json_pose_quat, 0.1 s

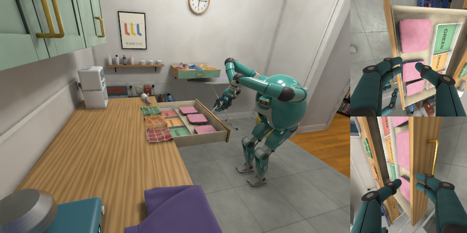R 570 -68 891, 79 7 -61, -61 -2 -79, 29, tips 0 -24 146, 12 22 147, -12 22 147. L 626 95 976, 33 -12 -94, 94 -8 34, 27, tips 0 23 145, 12 -21 147, -12 -21 147. Base. Camera 1262 1082 1433, -24 -86 -44, -97 25 3
{"right": {"position": [0.570, -0.068, 0.891], "rotation": [0.329, -0.652, 0.617, -0.293], "gripper": 0.029, "thumb": [0.000, -0.024, 0.146], "index": [0.012, 0.022, 0.147], "middle": [-0.012, 0.022, 0.147]}, "left": {"position": [0.626, 0.095, 0.976], "rotation": [0.158, 0.730, 0.660, 0.082], "gripper": 0.027, "thumb": [0.000, 0.023, 0.145], "index": [0.012, -0.021, 0.147], "middle": [-0.012, -0.021, 0.147]}, "base": [0.000, 0.000, 0.000]}

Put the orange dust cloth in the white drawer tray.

{"right": {"position": [0.575, -0.053, 0.911], "rotation": [0.321, -0.665, 0.615, -0.275], "gripper": 0.028, "thumb": [0.000, -0.023, 0.146], "index": [0.012, 0.021, 0.147], "middle": [-0.012, 0.021, 0.147]}, "left": {"position": [0.626, 0.103, 0.975], "rotation": [0.182, 0.730, 0.651, 0.101], "thumb": [0.000, 0.022, 0.146], "index": [0.012, -0.022, 0.146], "middle": [-0.012, -0.021, 0.146]}}
